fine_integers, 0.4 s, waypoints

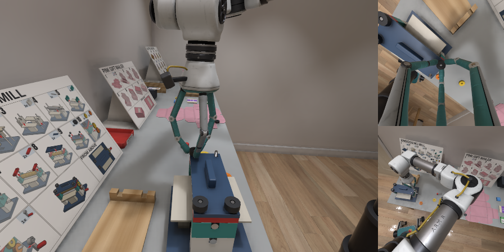R 467 -240 137, 0 1 -100, -15 -99 -1, 18, tips 0 -15 199, 14 8 199, -13 9 199. Base. Camera 633 127 364, -34 -86 -38, -93 35 5
46735,-24028,13716,-31270,2350,39,1850,0,-1511,19898,1389,835,19876,-1250,936,19928,0,0,0

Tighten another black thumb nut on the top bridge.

46735,-24069,13784,-25621,18173,23,1660,0,842,19045,-1341,-705,18632,1450,-1262,18527,-3,16,-2
